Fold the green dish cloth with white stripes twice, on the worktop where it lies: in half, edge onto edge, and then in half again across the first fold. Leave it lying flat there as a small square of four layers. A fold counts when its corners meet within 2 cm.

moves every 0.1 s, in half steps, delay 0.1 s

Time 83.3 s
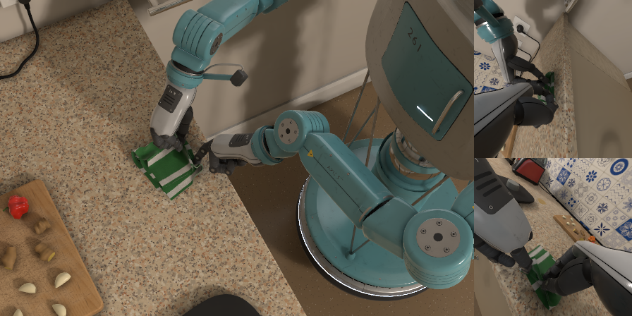C563 R486788405508599493436500423000t516537625i522549625m505547625e530771484 L509793389487595472591501459000t533422594i529390621m505460564e582731336

R490488513500510500500
R490490513500508500500 Li500502501
R490496513500506500500
R490500510500504500500
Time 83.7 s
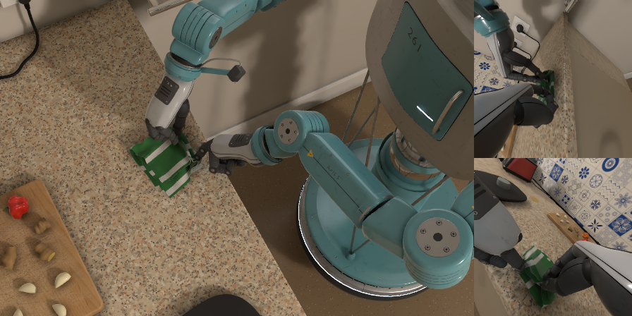C563 R484786408508599493431500427000t515537625i522549625m505547625e529771485 L509793389487595472591501460000t533422594i529390621m505460564e582731336

R493502507
R496502504 Li500502501
hold
hold
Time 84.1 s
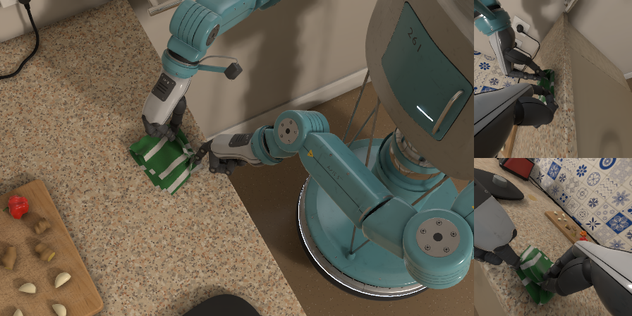C563 R483787409508599493431500428000t515537625i522549625m505547625e529771486 L509793389487595472591501460000t533422594i529390621m505460564e582731336

Li500502501
hold
hold
R501502496
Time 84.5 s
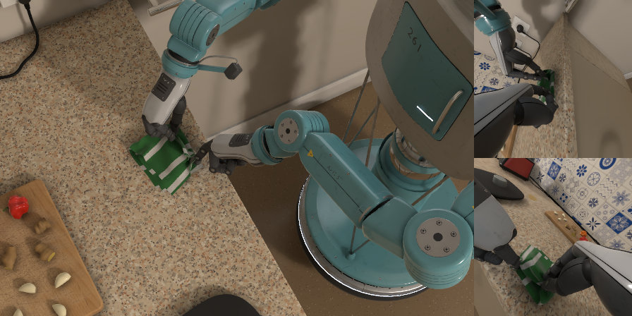C563 R483787409508599493431500428000t515537625i522549625m505547625e529771486 L509793389487595472591501459000t533422594i528390621m505460564e582731336

R504502493 Li501502501
R504504490
R504506490
R504508490
